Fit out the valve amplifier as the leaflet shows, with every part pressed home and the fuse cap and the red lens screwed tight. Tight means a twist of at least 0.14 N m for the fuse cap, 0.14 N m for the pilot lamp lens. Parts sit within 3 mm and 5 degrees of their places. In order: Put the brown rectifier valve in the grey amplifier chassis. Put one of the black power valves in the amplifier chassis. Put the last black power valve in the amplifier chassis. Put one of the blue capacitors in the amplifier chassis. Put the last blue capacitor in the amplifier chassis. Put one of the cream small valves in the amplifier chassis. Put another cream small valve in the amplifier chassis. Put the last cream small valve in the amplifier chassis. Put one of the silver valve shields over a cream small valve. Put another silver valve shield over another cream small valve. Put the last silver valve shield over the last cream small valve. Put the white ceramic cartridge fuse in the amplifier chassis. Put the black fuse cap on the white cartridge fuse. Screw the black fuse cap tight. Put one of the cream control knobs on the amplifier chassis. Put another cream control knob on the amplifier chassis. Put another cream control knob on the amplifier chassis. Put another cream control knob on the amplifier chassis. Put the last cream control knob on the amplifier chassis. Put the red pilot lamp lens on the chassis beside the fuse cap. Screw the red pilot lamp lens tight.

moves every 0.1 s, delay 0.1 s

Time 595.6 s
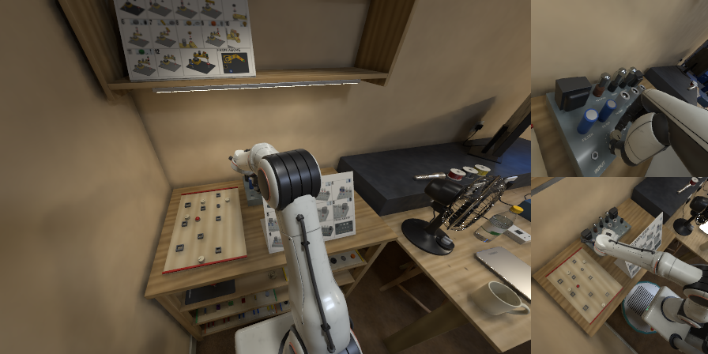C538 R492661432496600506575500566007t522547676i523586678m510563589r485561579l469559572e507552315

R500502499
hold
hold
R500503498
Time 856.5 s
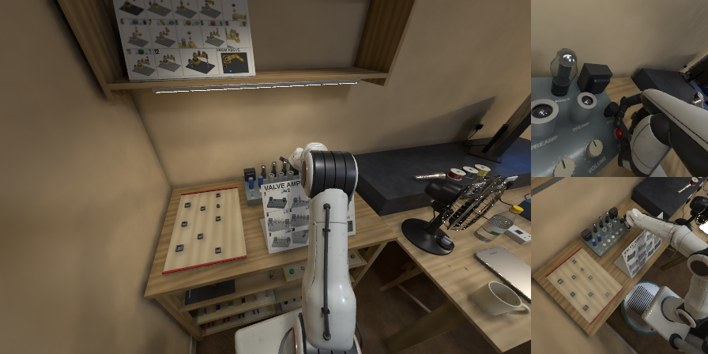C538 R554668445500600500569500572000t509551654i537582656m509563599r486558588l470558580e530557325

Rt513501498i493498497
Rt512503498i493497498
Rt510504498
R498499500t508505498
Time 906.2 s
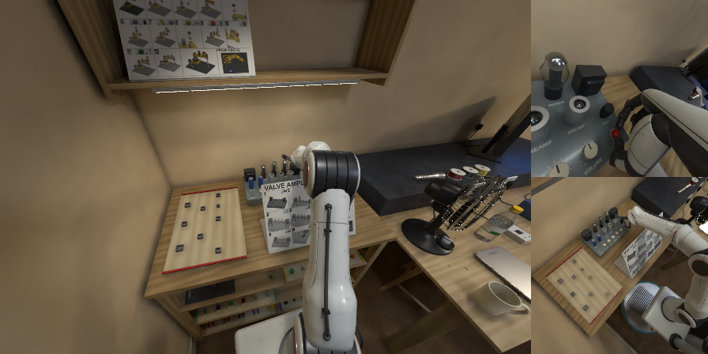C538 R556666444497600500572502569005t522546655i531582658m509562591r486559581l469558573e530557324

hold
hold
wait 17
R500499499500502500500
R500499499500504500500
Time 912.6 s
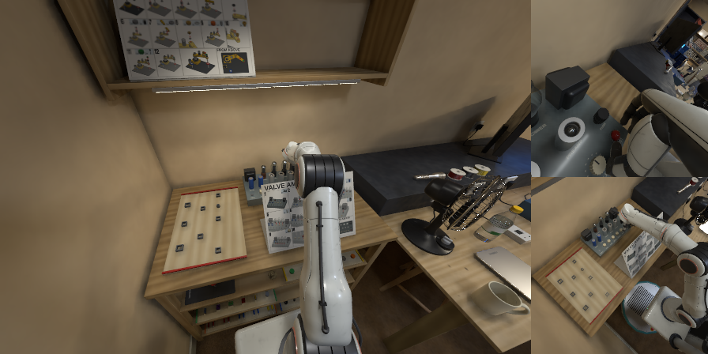C538 R556666444497600500593503537024t523535655i524598656m509562605r486557593l470556582e527563331

hold
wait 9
R500499499500494500500
R500499499500487500500
R501498499501484500500
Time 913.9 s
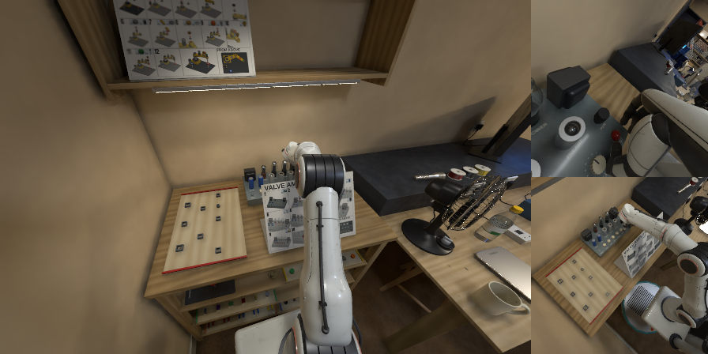C538 R556666444497600499593503538024t523535655i524598656m509562605r486557594l469556584e528562330

R501498499501484500500
R501499499501484500500
R501499499501483500500
R501498499501484500500
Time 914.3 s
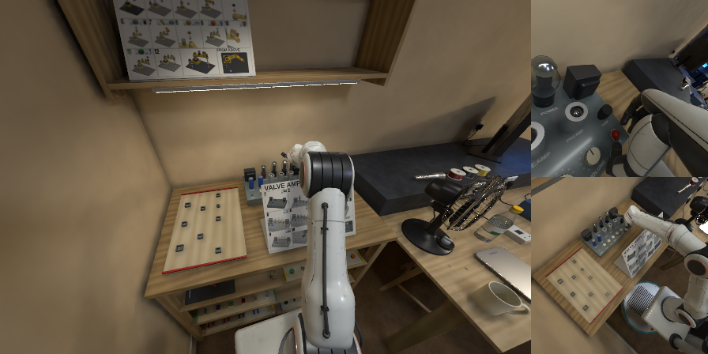C538 R556666444498600499579503561024t523535655i524598656m509562605r486557594l469556584e529558326

R501498499501484501500
R500499499501484501500
R500499500501484501500
R500499499501484501500
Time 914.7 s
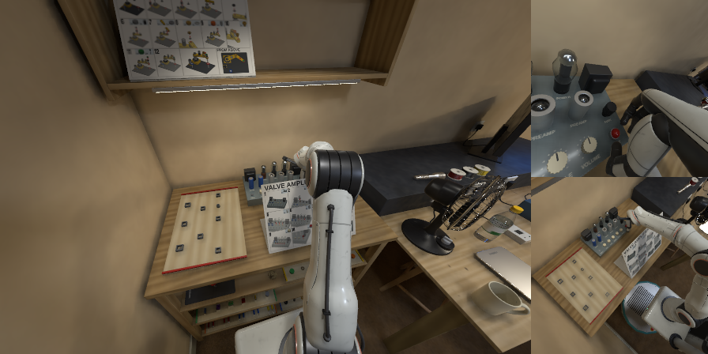C538 R556666444498600499561502579024t523535655i524598656m509562605r486557594l469556584e532556323

R501499499501485501500
R501498499501491501500
hold
R500499499
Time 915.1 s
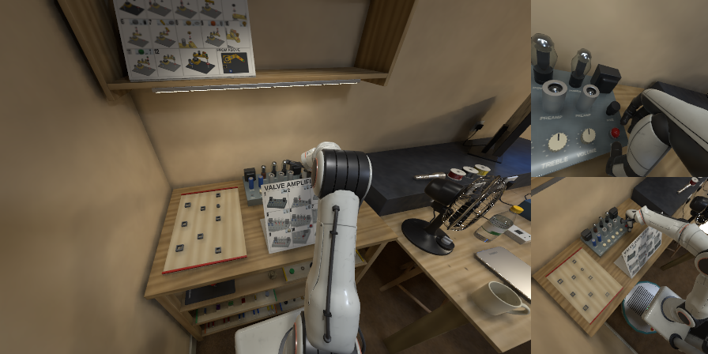C538 R556666444498600499544502590024t523535655i524598656m509562605r486557594l469556584e534555321

hold
Rt500503499i500498500
R499499500501502499500t500502499i500499500
R498500500501504499500t501504499i501497499m500500498r500501498l501500499
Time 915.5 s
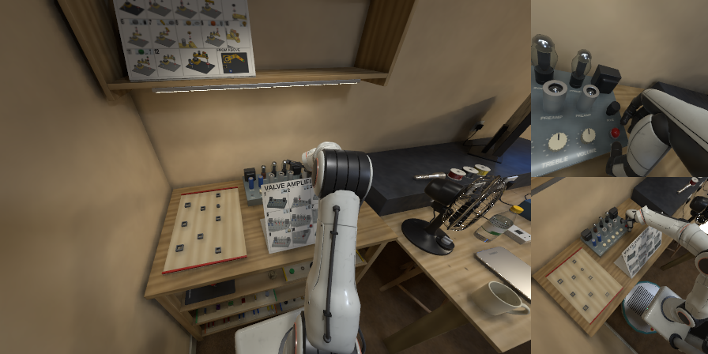C538 R556666444497600499544502590023t523535655i524598656m509562605r486557594l469556584e534555321

R497500500500506499500t501503500i501497500m500500501r500501500l501499501
R498500500500506499500t500501500i500498500m499500500l501500500
R498500500500505499500m500500502r500500501l500500501
R498500500500505499500i500499500m499500500
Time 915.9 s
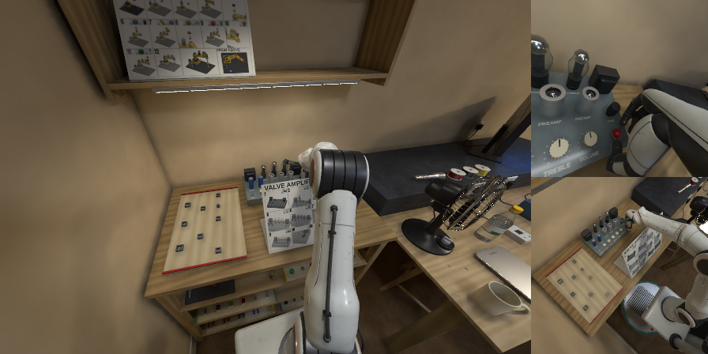C538 R555666445498600500550501586018t524539654i525595656m509562605r486557593l470555584e533555322

R498500500500505498500t500502499i500497499m500500497r500500497l500500498
R498500500500505498500t500500501i500499500m500501500r500499500l500499500
R499501500500503499500t500503500i500498500m500500499r500500499l500500499
Rt500500501i500501501m500500502r500500502l500500501
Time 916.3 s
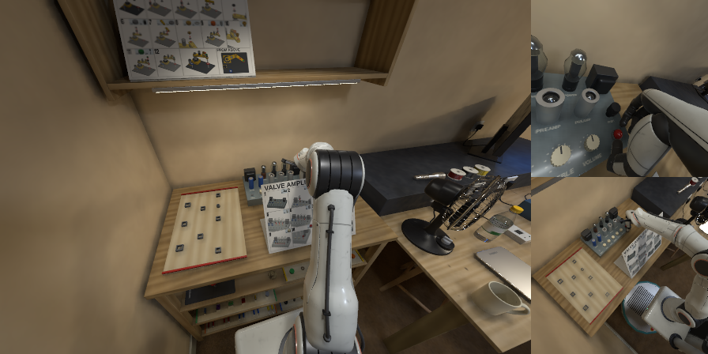C538 R555667445500600500557500582017t524539654i524593655m509562603r486557592l470556583e531556323

R500501499
R500501499
hold
R500500499
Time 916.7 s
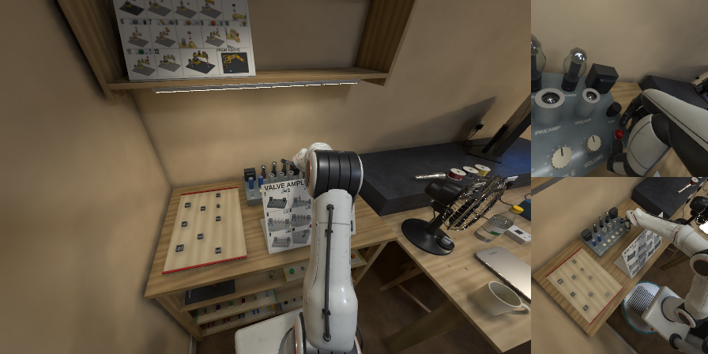C538 R555668445501600500558500581017t524540655i524594656m509562605r486557594l470556584e531556323

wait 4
R500499499
hold
hold
Rt500505500i500495500
hold
Ri500495500
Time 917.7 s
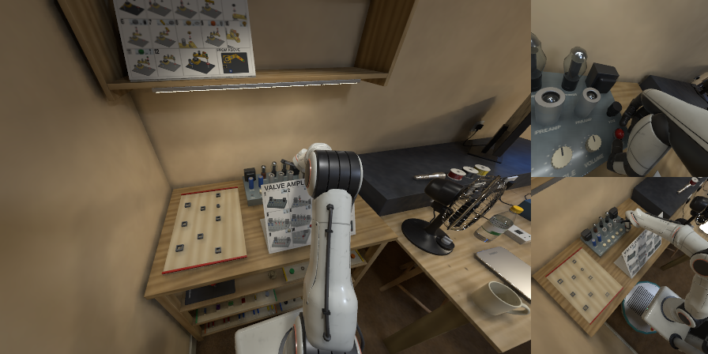C538 R555668445501600500558500581016t524540655i524593657m509562605r486557594l470556584e531556324

Rt501498500i501495500
Ri501495500
Ri501495500
Ri500495500
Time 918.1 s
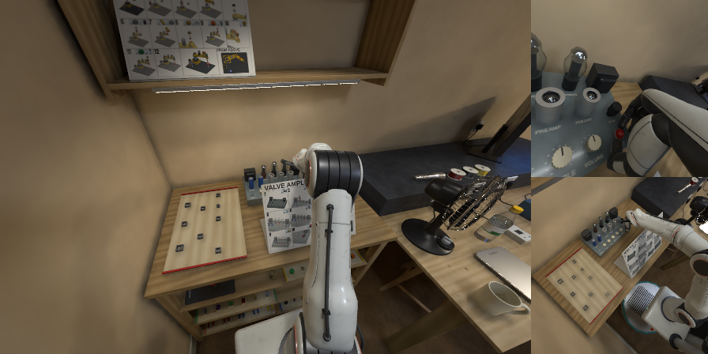C538 R555668445501600500558500581012t525540655i525586657m509562605r486557594l470556584e531556324

Rt500505498i500497498
Rt501512496i502491495m500500497r500500497l501500497
Rt502519493i503484491m500500495r500500496l501501496
Rt502519493i503483491r500500496
Rt502519493i503482491m500500495r500500496l501501496
Rt502519492m500500496r500500496
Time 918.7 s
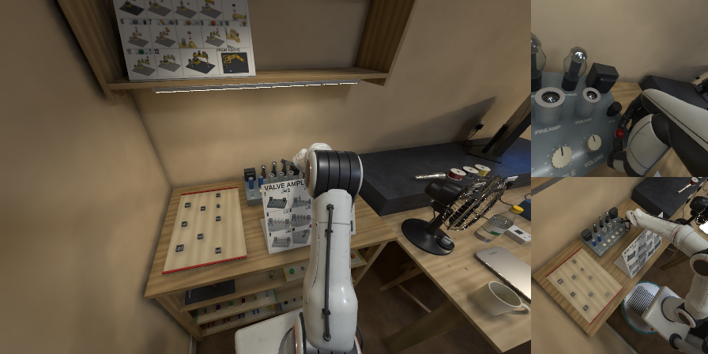C538 R555668445501600500558500581008t525544654i525584656m509562600r486557590l470556581e531556324

Rm500500496r500501496l500501497
Rm500500496r500501496l500501497
Rm500500496r500501496l500501497
Rm500500496r499501496l500501497
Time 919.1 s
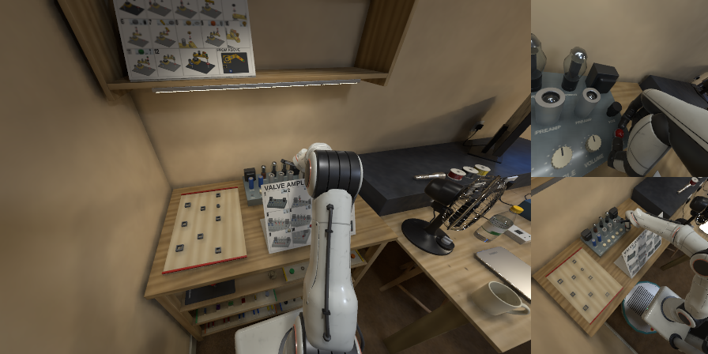C538 R555668445501600500558500581008t525544655i525584656m509562595r486558585l470558577e531556324

Rm500501496r499501497l500501497
hold
R500500499501501500500m500502498r500502498l500501498
R500500499501503500500
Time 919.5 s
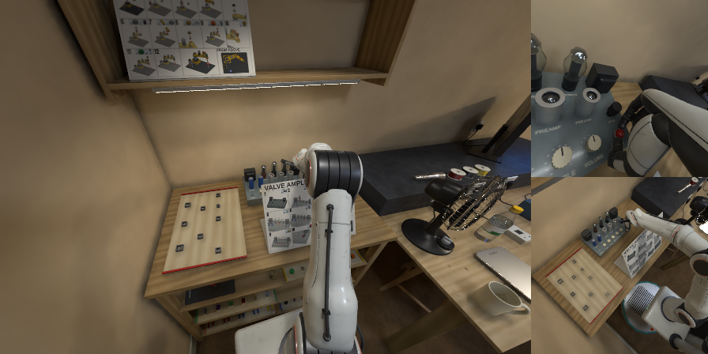C538 R555668445501600500558500581008t525544655i525584656m509562591r486558581l469559573e531556324

R500500499500503500500
R500500499500503500500
R500500499500503500500
R500500499500503500500
